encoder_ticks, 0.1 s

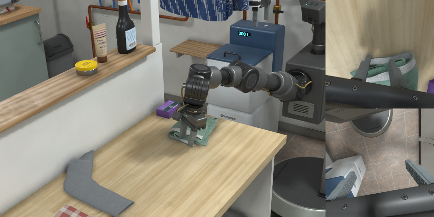R joints 159 -6 -121 67 66 107 -57, 312 50 207, 0 0 -100, 0 100 0, 110. L joints 163 57 120 24 -42 97 -48, 202 878 21, 22 -1 -98, 91 -36 21, 38. Torso joints 368. Camera -604 2133 879, 52 -73 -44, -82 -57 -4
3854,1983,674,2810,2797,3263,1399,110,3898,2700,3410,2317,1568,3150,1504,38,368

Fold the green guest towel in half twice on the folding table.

3853,1981,677,2807,2793,3265,1398,110,3870,2688,3415,2339,1552,3121,1491,37,367
